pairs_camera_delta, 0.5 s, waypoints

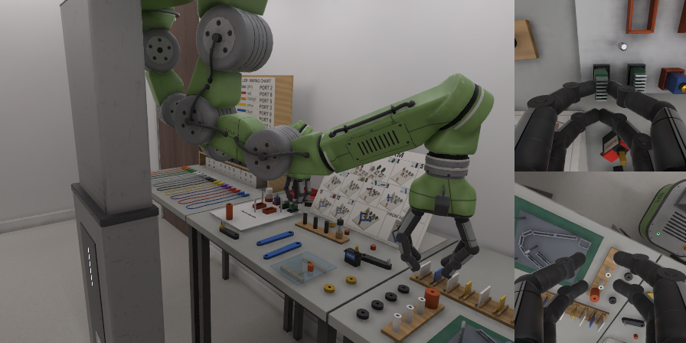R 287 148 579, -2 97 25, -90 -12 42, 30, tips 18 -23 146, 18 23 147, -18 23 147, -18 -23 147. L 148 109 1306, -2 97 25, -58 -22 78, 7, tips 19 12 145, 18 -11 145, -18 -6 145, -18 4 145. Base. Camera 480, 2 -97 -25

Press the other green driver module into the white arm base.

R: grip=+1 index index_x=+0 index_y=+0 index_z=+0 middle middle_x=+0 middle_y=+0 middle_z=+0 ring ring_x=+0 ring_y=+0 ring_z=+0 | L: position x=+1 y=+2 z=+1 rotation rx=+2.1 ry=+1.4 rz=-2.3 grip=-7 thumb thumb_x=+0 thumb_y=-23 thumb_z=-13 index index_x=+0 index_y=+33 index_z=-20 middle middle_x=+0 middle_y=+33 middle_z=-22 ring ring_x=+0 ring_y=-33 ring_z=-23 | base forward=+0 left=+0 turn_left=+0.0
